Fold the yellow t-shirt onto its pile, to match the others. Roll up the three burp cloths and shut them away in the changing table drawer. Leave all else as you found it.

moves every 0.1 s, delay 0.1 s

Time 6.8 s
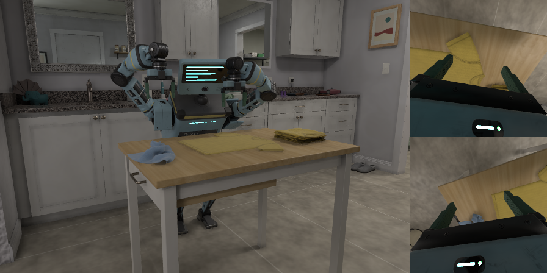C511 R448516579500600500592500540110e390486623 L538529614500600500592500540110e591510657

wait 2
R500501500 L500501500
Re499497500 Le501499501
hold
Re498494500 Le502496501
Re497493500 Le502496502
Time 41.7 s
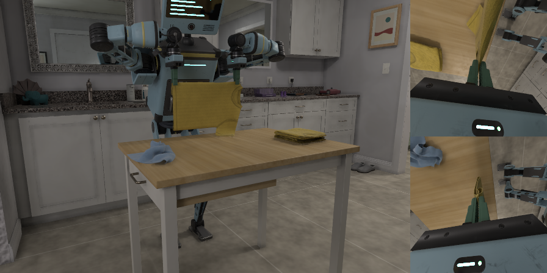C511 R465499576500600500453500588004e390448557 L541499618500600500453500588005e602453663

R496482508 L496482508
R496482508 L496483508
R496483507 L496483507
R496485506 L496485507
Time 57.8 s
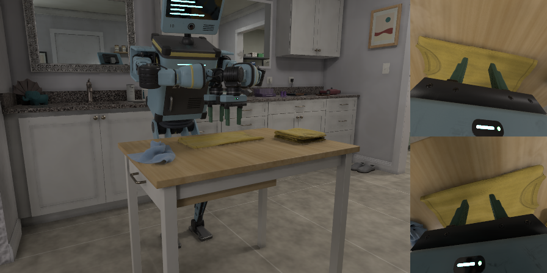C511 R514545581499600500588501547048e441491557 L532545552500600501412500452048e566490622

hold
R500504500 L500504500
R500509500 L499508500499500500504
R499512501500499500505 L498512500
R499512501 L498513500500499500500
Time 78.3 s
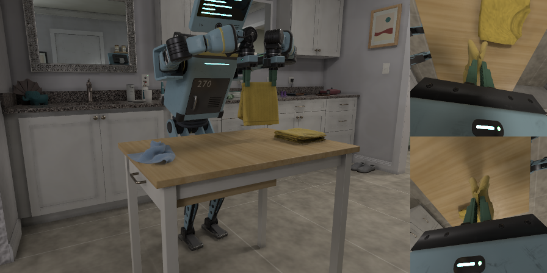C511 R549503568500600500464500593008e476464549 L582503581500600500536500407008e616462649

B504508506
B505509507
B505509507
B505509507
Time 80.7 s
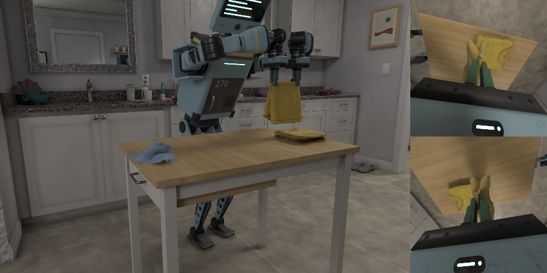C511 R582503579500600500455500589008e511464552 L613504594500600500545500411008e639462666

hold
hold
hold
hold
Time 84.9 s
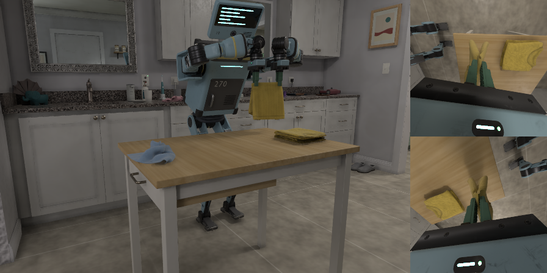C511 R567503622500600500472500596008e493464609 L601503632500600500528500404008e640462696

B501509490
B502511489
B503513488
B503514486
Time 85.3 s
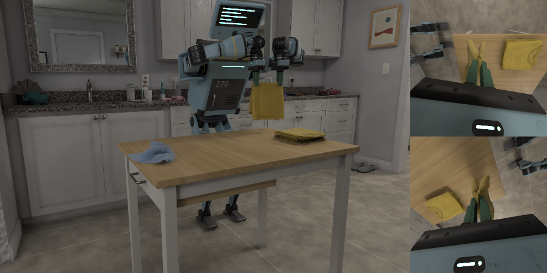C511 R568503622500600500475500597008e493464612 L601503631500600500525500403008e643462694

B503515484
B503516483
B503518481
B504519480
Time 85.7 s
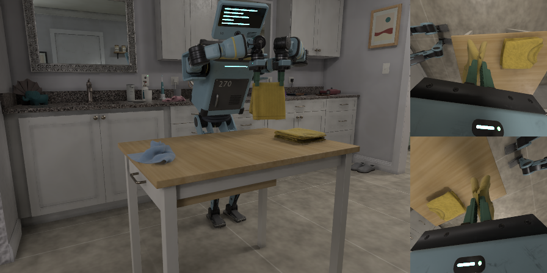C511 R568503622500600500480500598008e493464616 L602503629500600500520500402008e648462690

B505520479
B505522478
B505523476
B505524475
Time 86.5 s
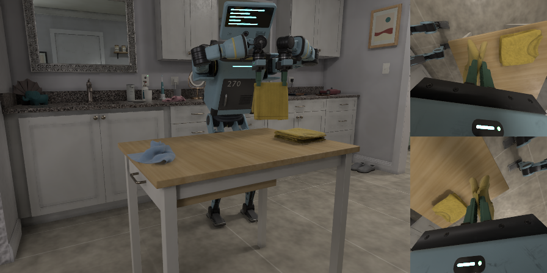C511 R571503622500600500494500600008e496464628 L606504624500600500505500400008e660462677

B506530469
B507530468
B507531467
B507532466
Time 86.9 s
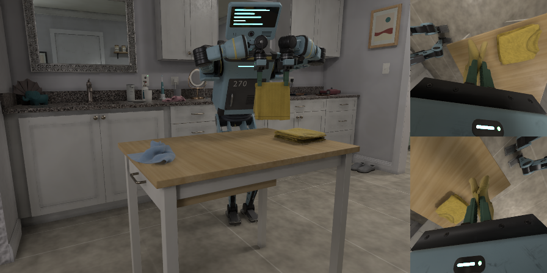C511 R573503622500600500504500600008e498464635 L607503621500600500496500400008e666462668

B507534465
B508534465
B508535464
B508536463
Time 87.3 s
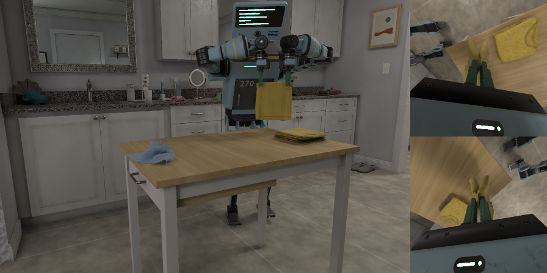C511 R575503622500600500515500599008e502464643 L609503617500600500485500401008e673462658

B508536462
B508536461
B508537461
B508538461
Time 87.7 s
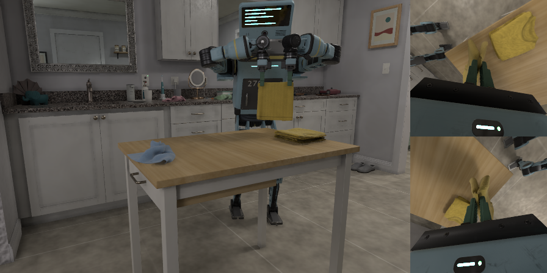C511 R576503622500600500526500596008e507464651 L610503613500600500473500404008e678462645

B509539460
B509540459
B509539459
B509539458
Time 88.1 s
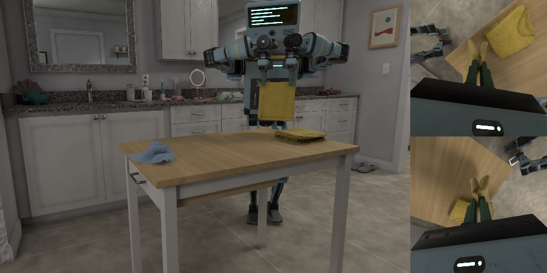C511 R578503621500600500538500592008e513464659 L611504608500600500462500408008e682462632

B509540458
B509540458
B509541457
B509541457
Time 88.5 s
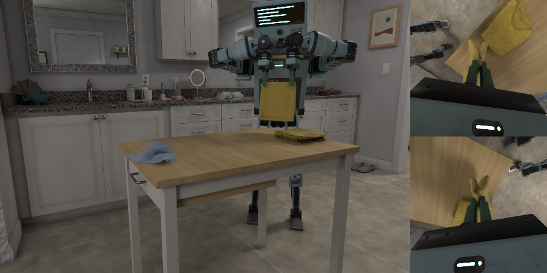C511 R580503620500600500550500587008e520464666 L610503603500600500450500413008e684462617

B509541458
B510540458
B510540458
B509540458
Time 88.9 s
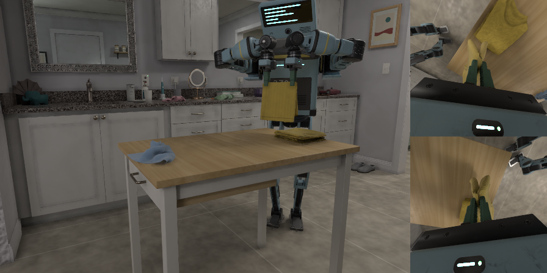C511 R582503619500600500561500580008e528464672 L609503598500600500439500421008e685462602

B509540458
B509541458
B509540458
B509539459
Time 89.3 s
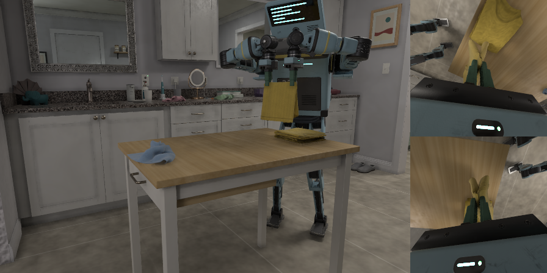C511 R583503617500600500570500571008e537464677 L608503593500600500430500429008e684462588

B509539459
B508539460
B508539459
B509538460
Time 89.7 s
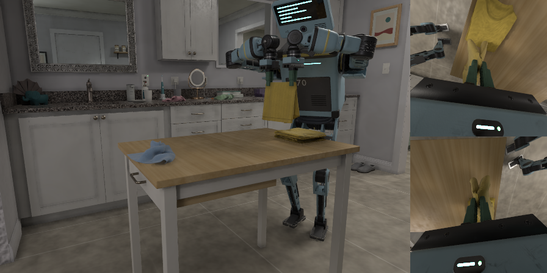C511 R585503616500600500579500562008e547464681 L606504588500600500421500438008e680462574

B509537461
B508537462
B508536463
B508536463
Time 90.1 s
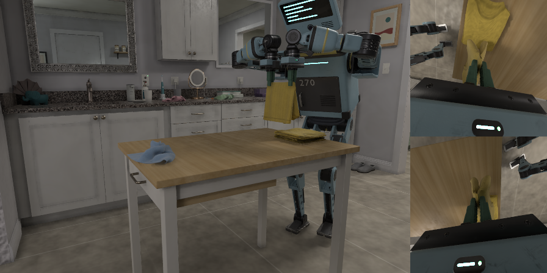C511 R586503614500600500585500552008e555464683 L604504584500600500414500448008e676462561

B508535463
B507534465
B507533466
B507532467
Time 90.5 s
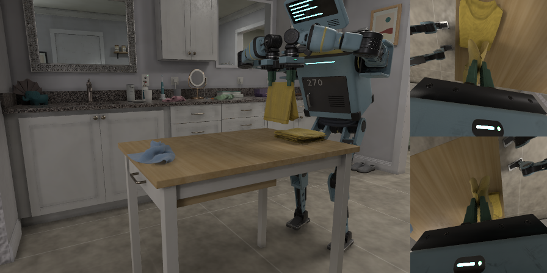C511 R587503612500600500591500542008e564464684 L601504581500600500409500458008e671462550

B507531467
B507530468
B506529469
B506528471
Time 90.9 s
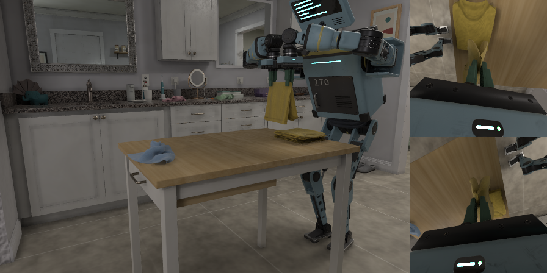C511 R587503611500600500594500533008e572464685 L599504578500600500406500467008e665462541

B506528471
B506526473
B505525474
B505524475
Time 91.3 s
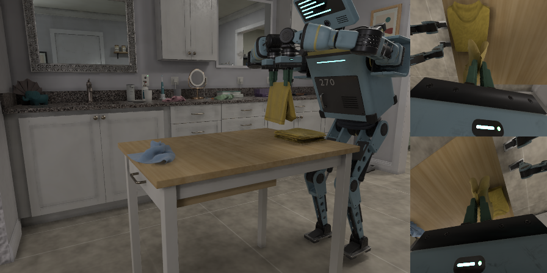C511 R588503609500600500597500525008e578464684 L596504575500600500403500476008e659462533

B505522476
B504521478
B504520480
B504519481
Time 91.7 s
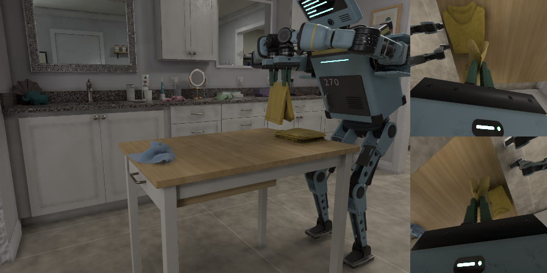C511 R588503608500600500598500518008e584464684 L594504574500600500402500483008e653462527

B503517482
B503516483
B503515485
B503514486
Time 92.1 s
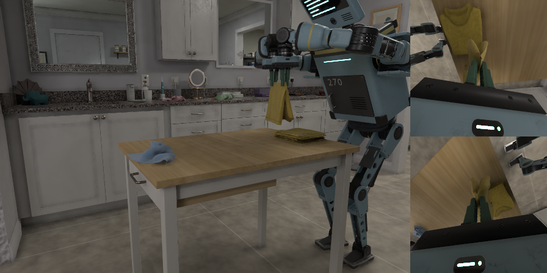C511 R588503607500600500599500512008e588464683 L592503573500600500401500488008e649462523

B503512487
B502510489
B501509491
B501508492
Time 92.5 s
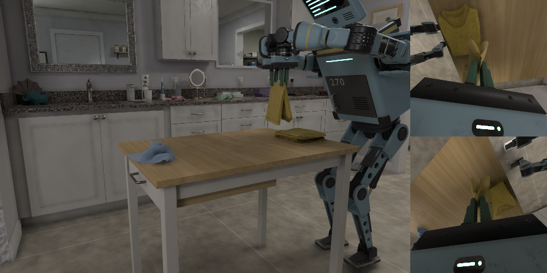C511 R588503607500600500600500508008e590464682 L591504572500600500400500492008e646462520

B501506493
B501505495
B501503497
hold
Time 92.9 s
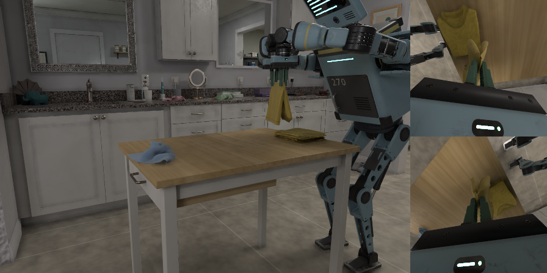C511 R588503606500600500600500507008e592464682 L590504572500600500400500493008e645462519

hold
hold
hold
hold
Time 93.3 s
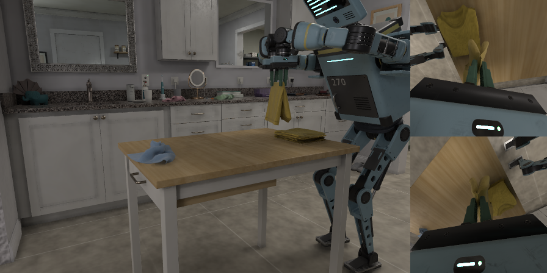C511 R588503607500600500600500507008e592464682 L590504572500600500400500493008e645462519

hold
hold
hold
R505500496500504500500 L501500496500504500500
R510500492500508499500 L503501492500508499500
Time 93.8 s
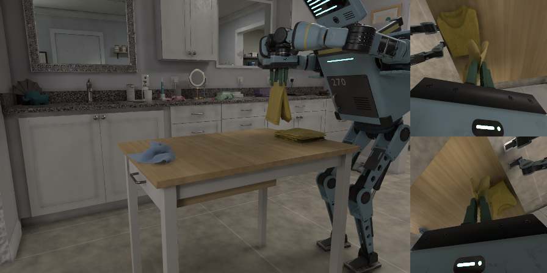C511 R589503606500600500600500504008e592464681 L590504571500600500400500496008e645462519

R515501489500509499500 L504501489500509499500
R516501488500509499500 L504500489500509499500
R518501486500510499500 L505500488500510499500
R519501485500511499500 L505501486500511499500
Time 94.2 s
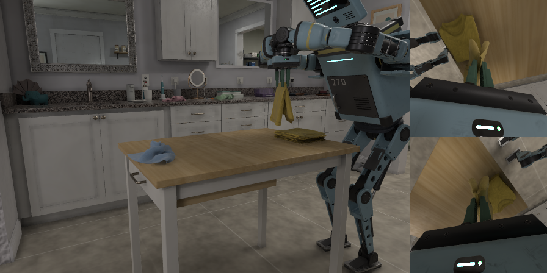C511 R596504601502600500599498490008e592464676 L592504566502600500401502510008e647462515

R520501484500511499500 L505502486500511499500
R520501484499511498500 L506501486499511498500
R520502483499511498500 L507501486499511498500
R520502482499511498500 L506501485499511498500e508494491
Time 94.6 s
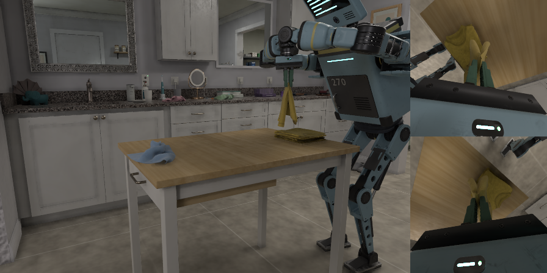C511 R604504594504600499596496473008e592464669 L595504560504600499404504527008e650463511

R521502481499512498500 L507502485499511498500e508490491
R522502480499512498500e503497481 L508501485499512498500e509493491
R523502478499512498500 L510503485499513497500
R521499477498512498500 L509499485499512498500
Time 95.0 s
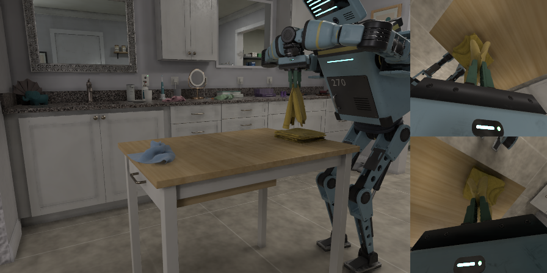C511 R614505585506600497590493456008e594463661 L598505554507600497410507544008e654460507

R521503478499512497500 L509503485499512498500
R520502478499512498500 L508502485499512498500
R520502478498512498500 L509502486498512498500e508496492
R520502478498512498500 L509502486498511498500e509489493
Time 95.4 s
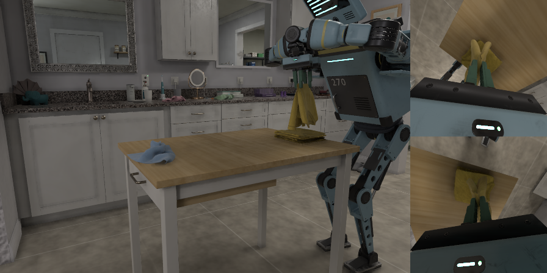C511 R623506575509599493580489441008e597464652 L602506547509599493420511559008e658460503

R521502477498512498500 L509501486498512497500e509491493
R520503476497512498500 L509501486498512498500
R519504477497511497500 L509504486498511498500
R518502478497511497500 L508502487498511498500
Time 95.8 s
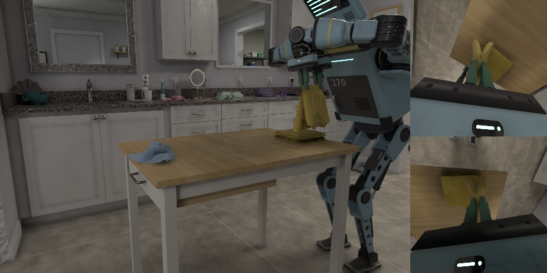C511 R632507565511599488568484428008e601465643 L606507541510599489432515572008e661458500

R516503480498510498500e509498484 L508503489498510498500
R514504482498508499500 L508504490498509498500e507495495
R512504483498507499500 L507504490498507498500e507492496
R510505484498506498500 L506505490497506498500e505495497
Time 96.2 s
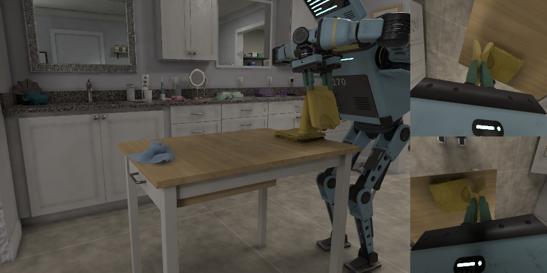C511 R639509557511598484557481420008e604465637 L610509536512598484443520580008e664457498

R509505485497505498500 L506505491497505499500e505497496
R509507486497505499500 L506507492498505498500
R508505487497505499500 L505505492498504499500
R507504489498504499500 L505504493498504499500
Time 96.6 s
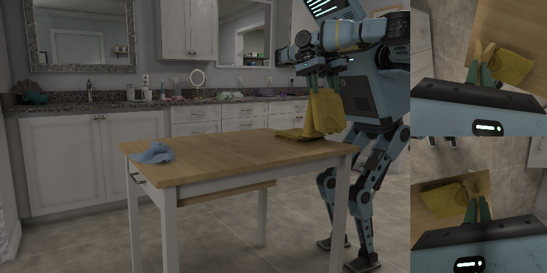C511 R642511550512597480550476417008e607467633 L612511532512597480450524583008e667457496

R506506491499503499500 L504506495499504499500
R504504493499503499500 L502504496499503499500
hold
R501500499
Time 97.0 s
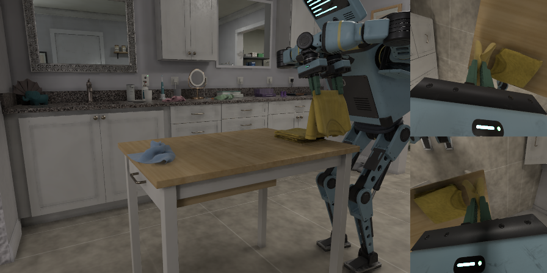C511 R644513548513597478546475415008e608468631 L614513531513597478454526585008e667457496

R501500500499500500500
hold
hold
R498501503 L499501502
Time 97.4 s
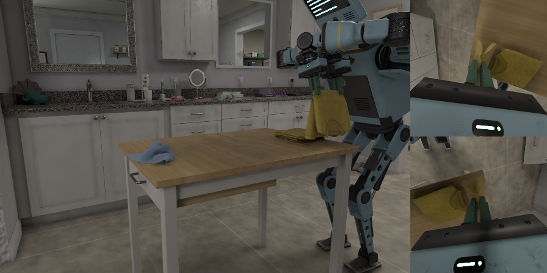C511 R645513548513597477546474415008e608469631 L614513531513597478454526585008e667457496

R497502506 L498502505
R496503508 L496503508
R495504508 L495504509
R495504509 L495505509
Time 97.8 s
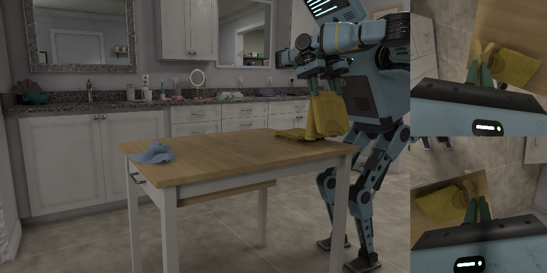C511 R643514551513597477546474415008e606470634 L612514534513597478454526585008e665458497

R495504510 L495505509
R495505511e494499510 L495505511
R494506511 L494505511
R494505512 L494506511
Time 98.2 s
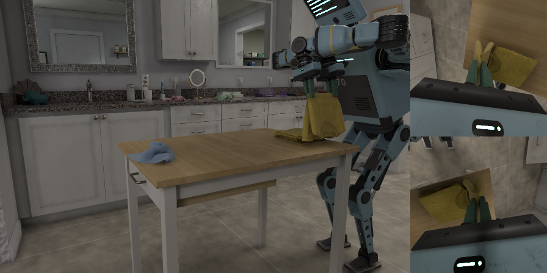C511 R640517556512597477546474415008e603470638 L609517539513597478454526585008e661459500

R494506511 L494507511
R494506511 L494506511
R493507512 L494507512
R493509513 L494509513499500500500
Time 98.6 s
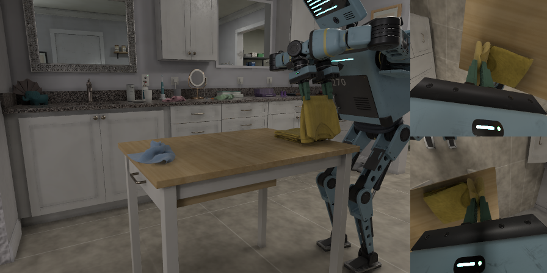C511 R638519560513597477546474415008e600472644 L607519543513597477454526585008e657460504

R493511514 L493510514
R493511514499500499500 L492510514499500500500
R493510514 L493510514
R493509513499500499500 L494510513499500499500
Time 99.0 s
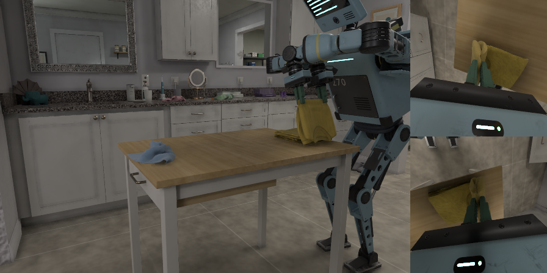C511 R634524566513596476546473416008e597475651 L604524549513596476454527584008e652463509

R494509511 L494509511
R496507509499500500500 L495507509499500500500
R497505507 L496505507
R498503504 L498503504
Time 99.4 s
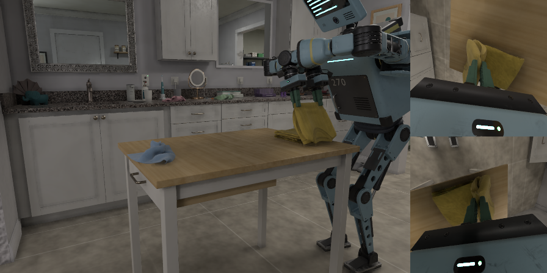C511 R632527570514596475546471416008e596478656 L601527553514596475454529584008e648464514

R499501501
hold
hold
hold
R498502503499500499500 L499502503499500499500
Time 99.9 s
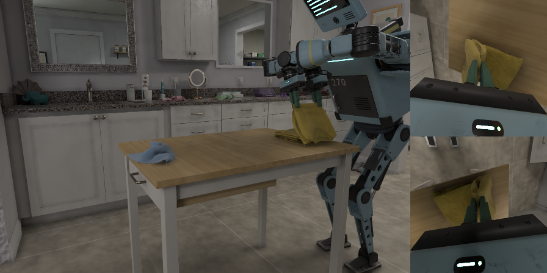C511 R632527571514596475546471416008e595478656 L601527554514596475454529584008e648465514

R497506506 L497505506
R496508509499500499500 L495508509499500499500
R495509510 L495509510
R494510511499500500500e497504515 L495510510498500500500
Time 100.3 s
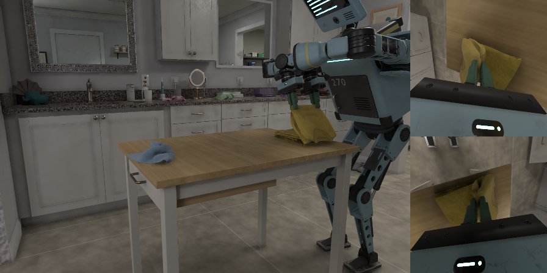C511 R630530574515595473546469417008e594481661 L600530557515595474454531583008e645466518

R494511512498500499500e497504517 L495511511498501499500
R494511512 L494511512
R493511512499500499500 L493511513499500500500
R494511512498500499500 L493511512498500500500
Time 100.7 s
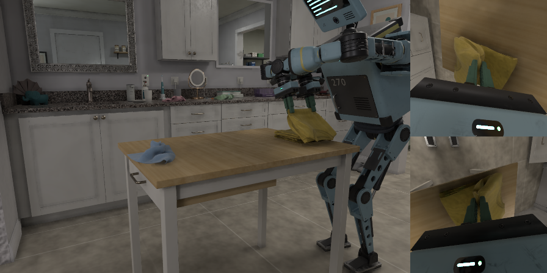C511 R627535579516594471546467417008e593483668 L597535562516594471455533583008e642469524

R494511512 L494512511498500499500
R494511511499500500500 L495511511
R494510510499500499500 L495510510499500500500
R495509509498500499500 L495509510498500499500
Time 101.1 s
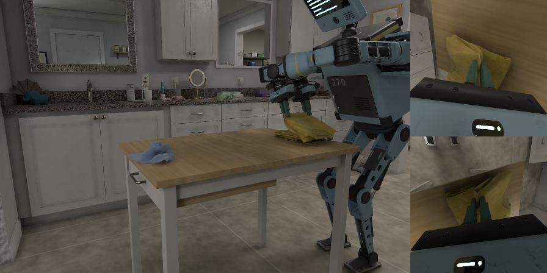C511 R625540584517594469545465418008e593487675 L594540567517594469455535582008e639472531

R495508509 L495509509498500499500
R495509509498501499500 L495509509
R496509509 L495509509498500499500
R496509509498500499500 L495509509
